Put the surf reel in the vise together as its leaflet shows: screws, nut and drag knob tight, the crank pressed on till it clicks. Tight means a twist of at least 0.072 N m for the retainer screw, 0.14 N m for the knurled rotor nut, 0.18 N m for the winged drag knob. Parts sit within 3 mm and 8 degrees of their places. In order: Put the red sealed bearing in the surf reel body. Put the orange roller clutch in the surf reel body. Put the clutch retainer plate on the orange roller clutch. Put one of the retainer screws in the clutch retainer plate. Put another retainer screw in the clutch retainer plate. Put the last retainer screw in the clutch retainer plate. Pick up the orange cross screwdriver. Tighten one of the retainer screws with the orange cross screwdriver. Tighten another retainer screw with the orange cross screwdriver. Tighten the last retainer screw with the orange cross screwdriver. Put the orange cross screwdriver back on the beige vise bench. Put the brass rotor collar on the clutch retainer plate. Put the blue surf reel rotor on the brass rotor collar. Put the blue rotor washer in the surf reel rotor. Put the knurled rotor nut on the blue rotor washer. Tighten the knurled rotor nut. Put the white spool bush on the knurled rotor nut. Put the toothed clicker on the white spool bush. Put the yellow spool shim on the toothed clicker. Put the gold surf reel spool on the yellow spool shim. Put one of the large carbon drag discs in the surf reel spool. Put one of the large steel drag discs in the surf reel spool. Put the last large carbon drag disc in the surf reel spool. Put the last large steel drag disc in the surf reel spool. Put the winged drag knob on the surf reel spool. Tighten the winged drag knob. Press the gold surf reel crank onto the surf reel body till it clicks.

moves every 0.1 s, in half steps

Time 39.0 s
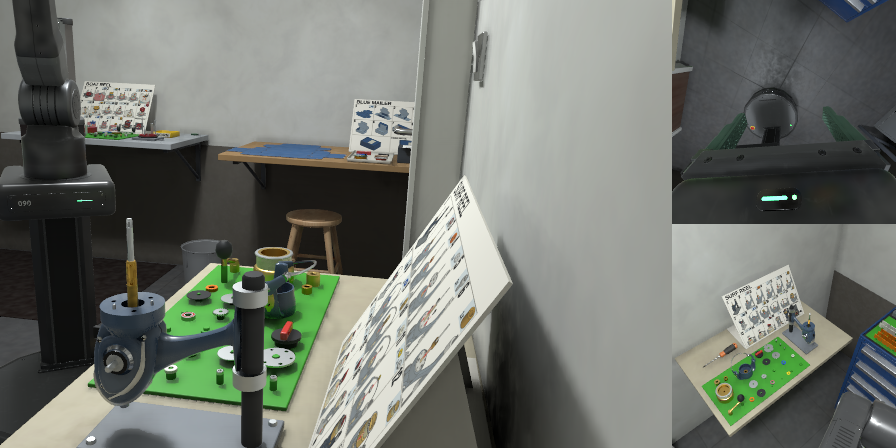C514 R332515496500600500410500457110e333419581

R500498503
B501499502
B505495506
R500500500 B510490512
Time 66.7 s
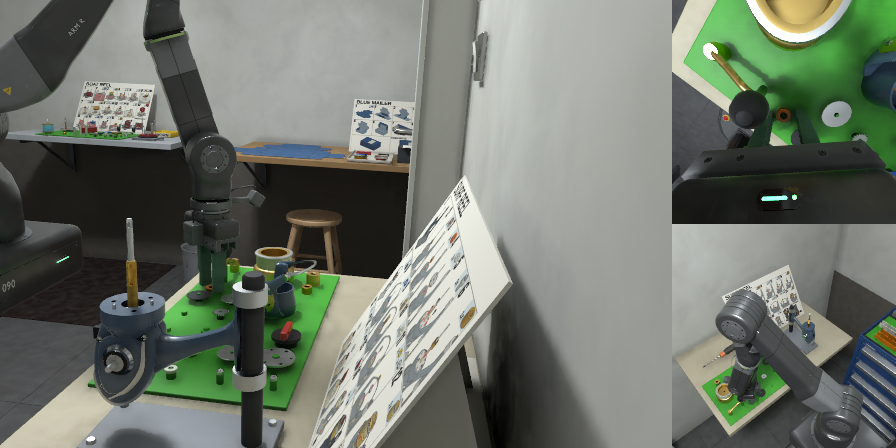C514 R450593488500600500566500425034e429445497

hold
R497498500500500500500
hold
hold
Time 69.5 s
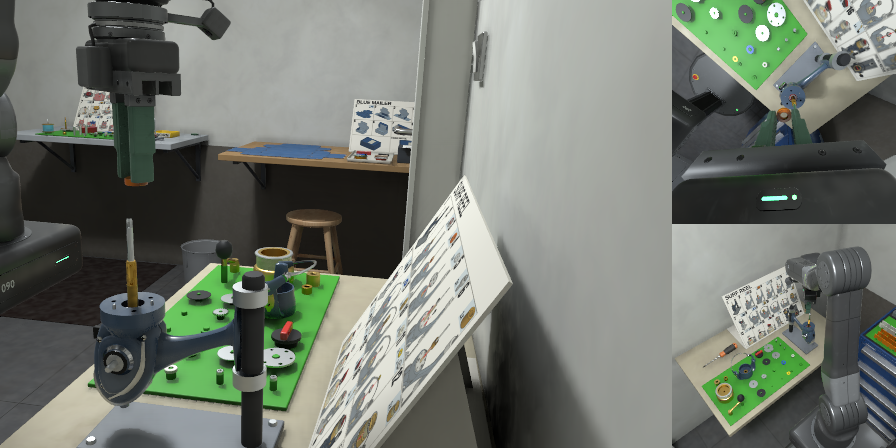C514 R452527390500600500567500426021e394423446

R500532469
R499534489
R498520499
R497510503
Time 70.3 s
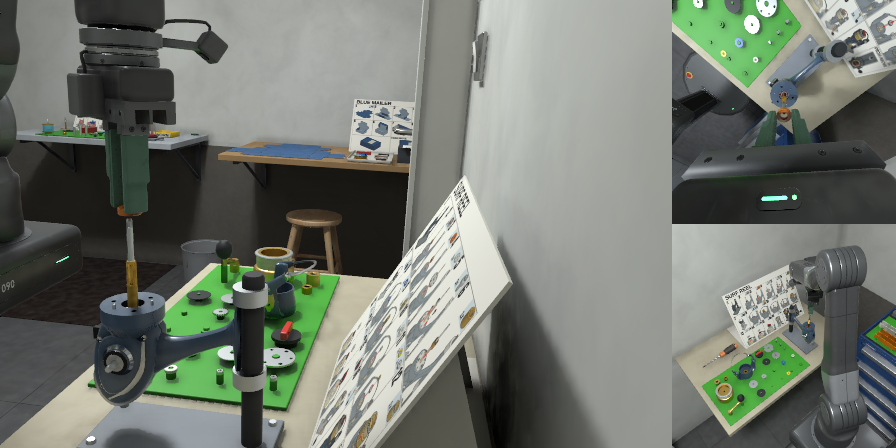C514 R452534385500600500567500426021e398426442

hold
hold
hold
R497498503
R498498506
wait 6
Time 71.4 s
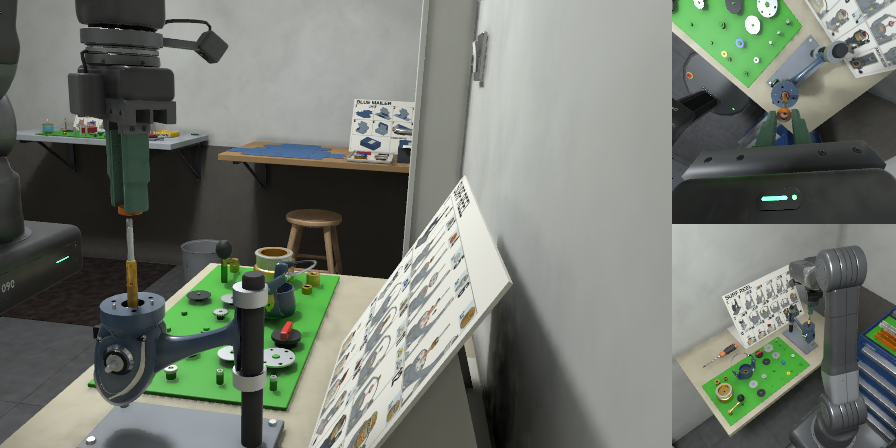C514 R452534386500600500567500426021e398425443

R497518500
R497536497
R498542496
R498538499
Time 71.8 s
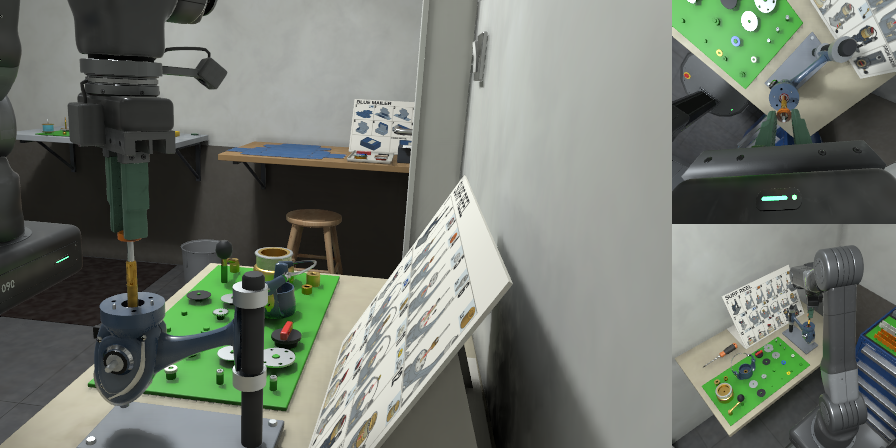C514 R452541385500600500567500426021e401427440

R497530500
R497518500
R499510502
hold
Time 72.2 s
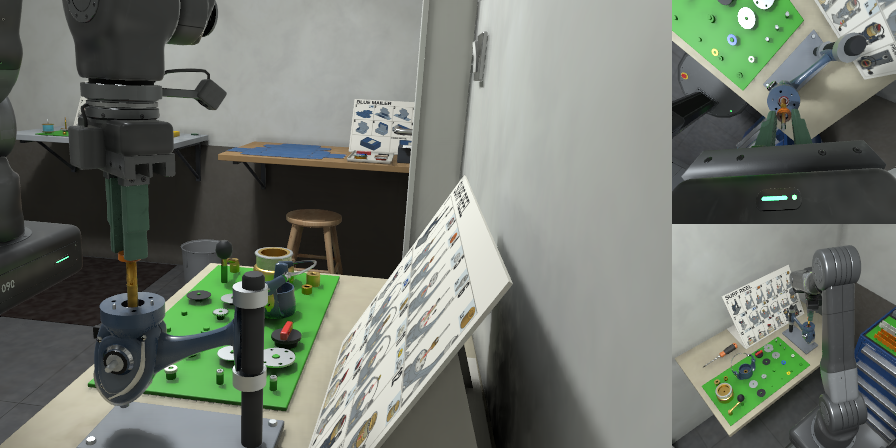C514 R452545385500600500567500426021e403429439

hold
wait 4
R499500502
R497504503
R499508504
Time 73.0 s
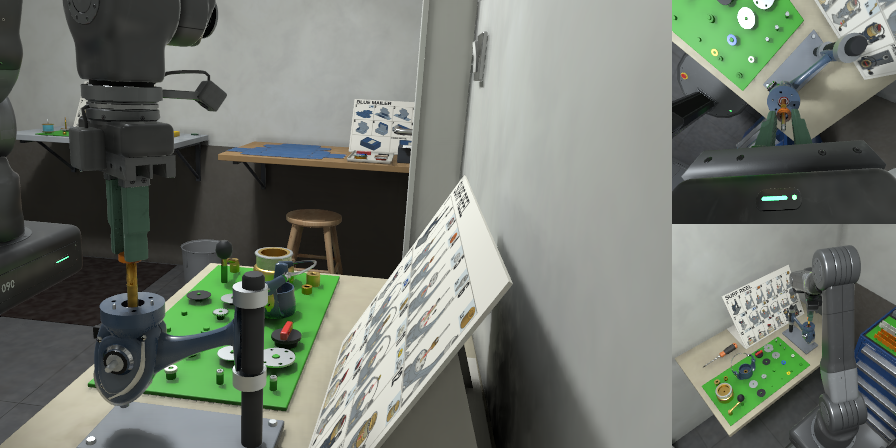C514 R452546385500600500567500426021e403429438

R500510503
R499510502
R499508502
R500508503
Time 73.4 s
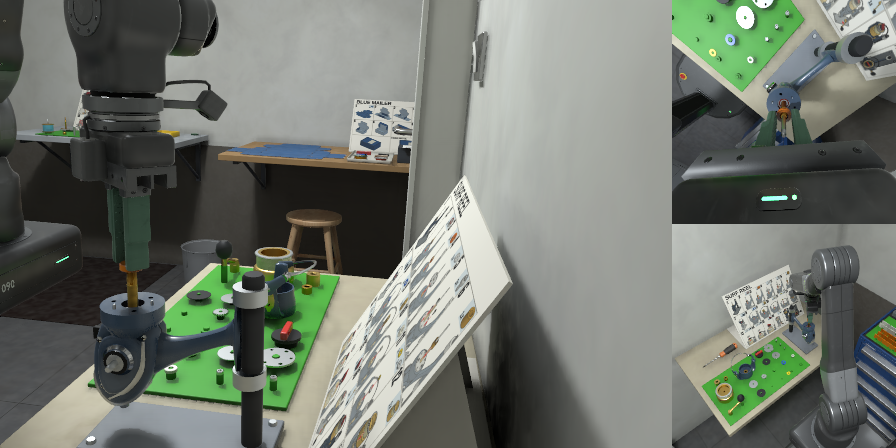C514 R452548385500600500567500426021e404430438

R499510504
R499510502
R499510502
R497510503
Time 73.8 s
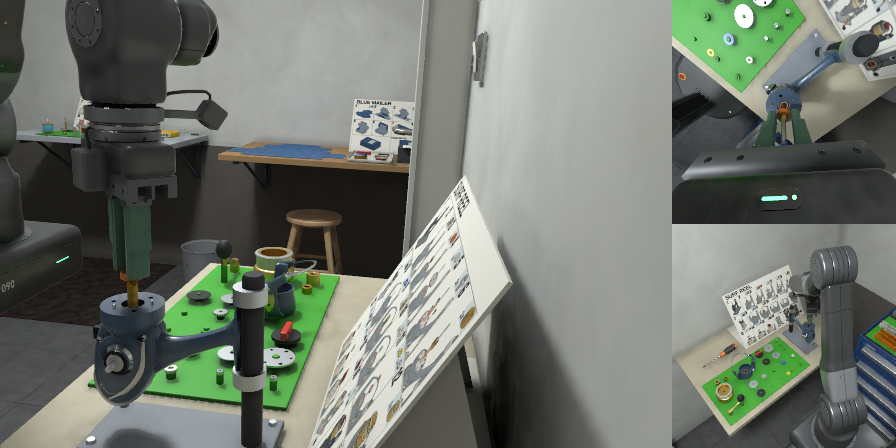C514 R452550385500600500567500426021e406430437

R496510502
R497508500
R499508502
R499510502
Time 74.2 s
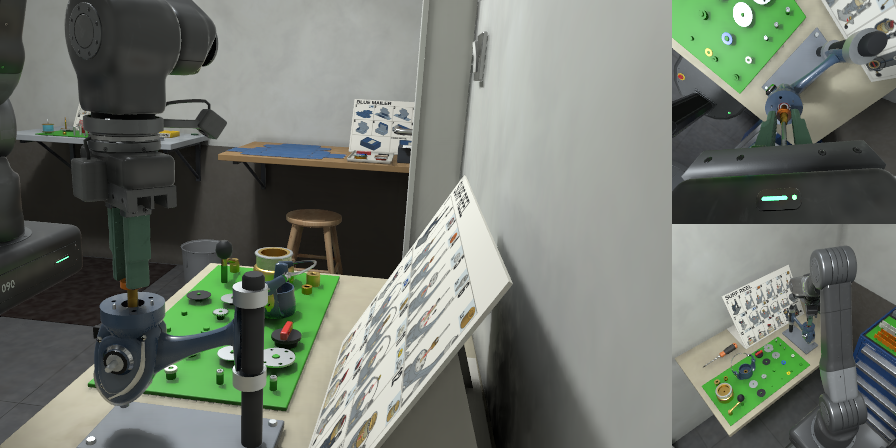C514 R452553385500600500567500426021e407431436

R499510504
R499508504
R497508503
R497510503
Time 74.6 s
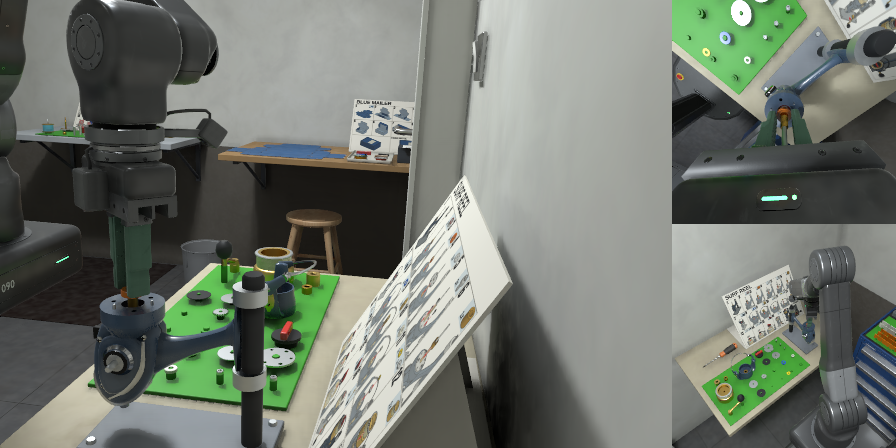C514 R452555385500600500567500426021e408432436

R497510503
R497506503
hold
hold
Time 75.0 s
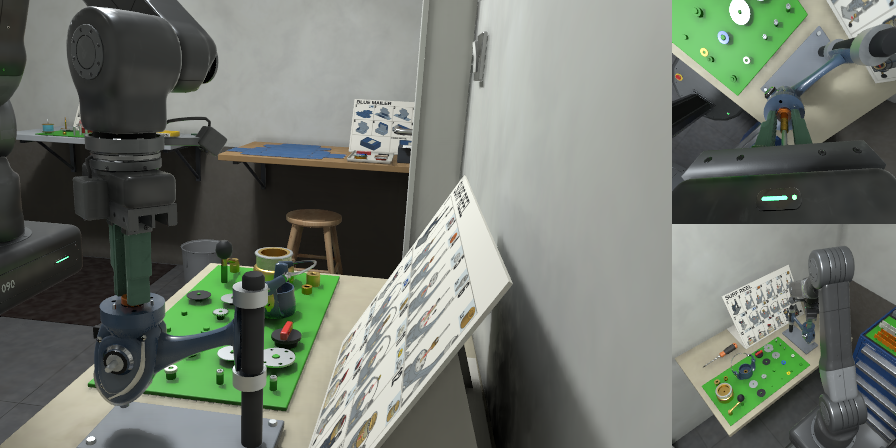C514 R452557385500600500567499426021e409433435

hold
R497498503500500500515
R497498503500500500509
hold
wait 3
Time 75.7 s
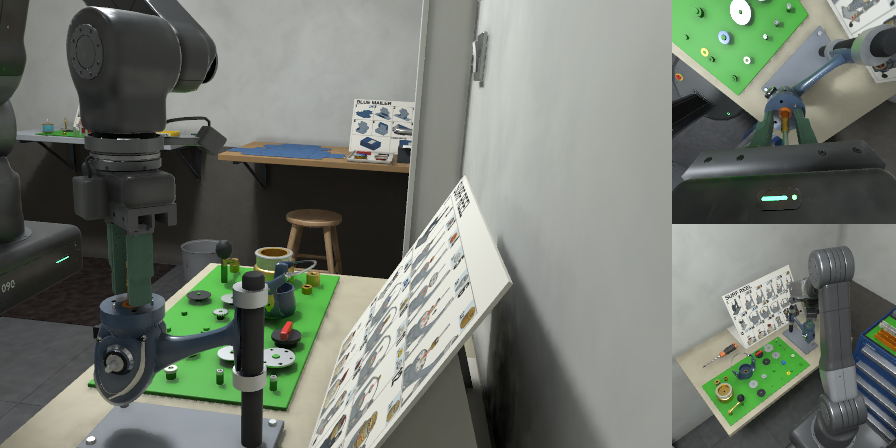C514 R452557385500600500567500426030e409433435

R499488502
R499466502
R502438504
R508412509
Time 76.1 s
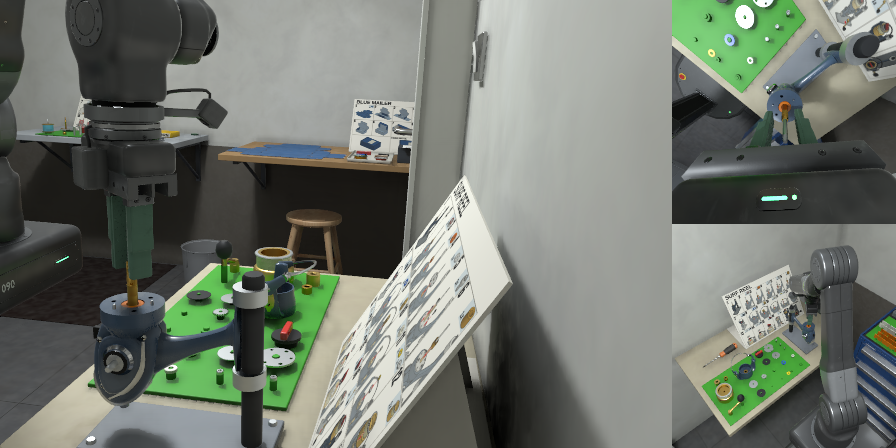C514 R452550385500600500567500426030e405430438

R525434526500500500517
R548496554
R561548570500500500530
R560570575
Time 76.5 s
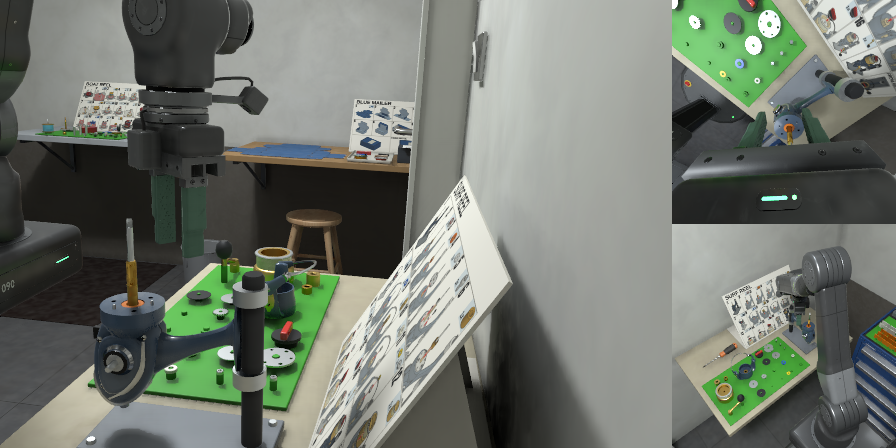C514 R463548397500600499567499426060e407429443

R554574570501500498513
R552578565
R553578564
R555578565
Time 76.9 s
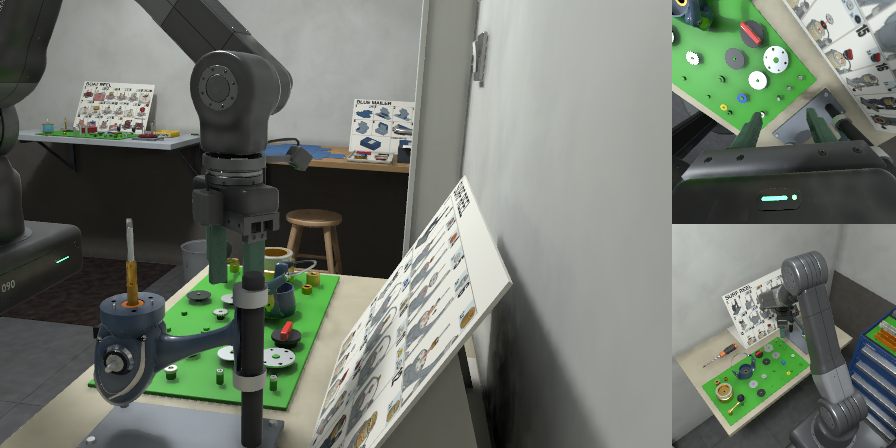C514 R475565411500600500567500426064e421437446

R552574563
R546566557
R533558544
R519552527
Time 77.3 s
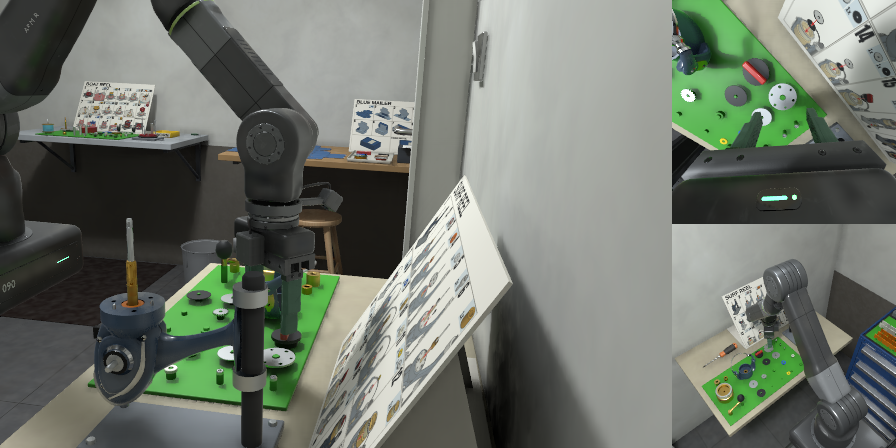C514 R484580422500600500567500426064e434447450

R508540512
R502524507
R499510504
R497504503
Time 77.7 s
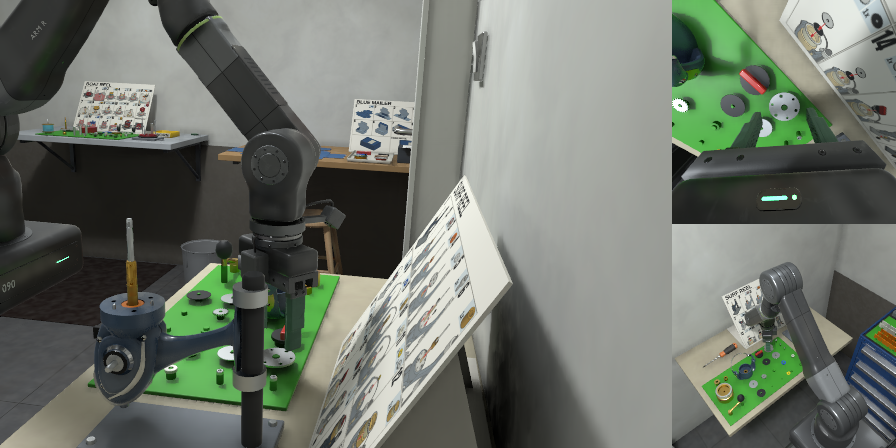C514 R485585424501600500567500426064e438451451

hold
hold
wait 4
R502508501
R503518500
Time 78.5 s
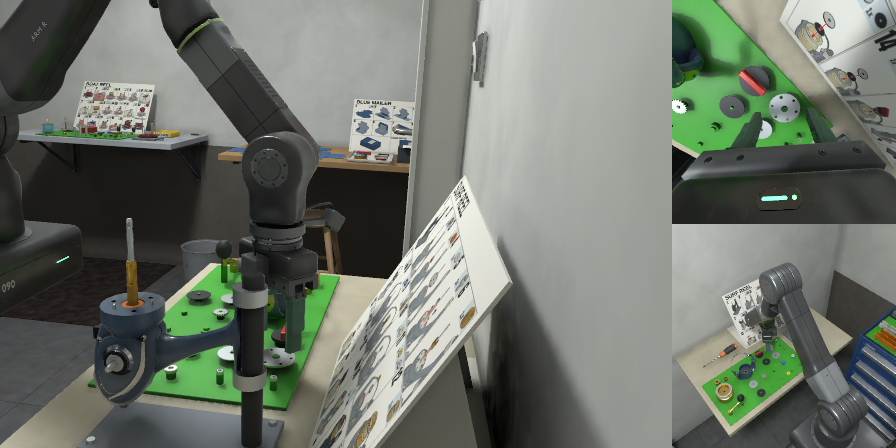C514 R485586424501600500567500426064e439451451

R502524501
R497522500
R497520500
R497516500
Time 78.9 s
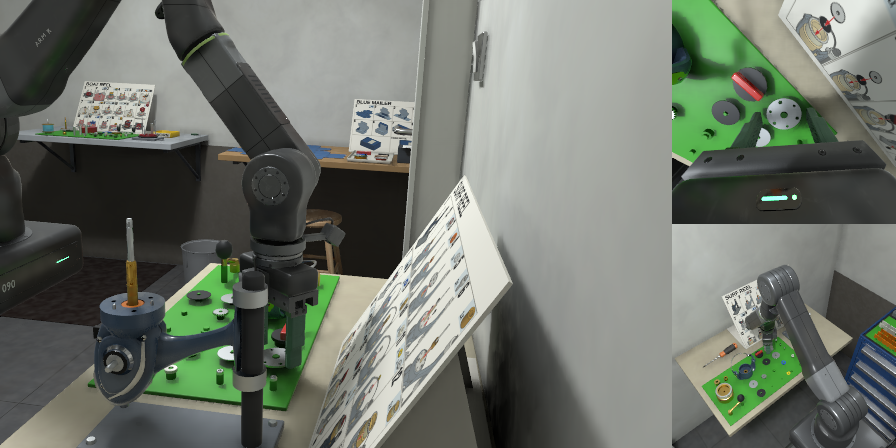C514 R485592424501600500567500426064e442455450

R499510502
R499504504
hold
hold
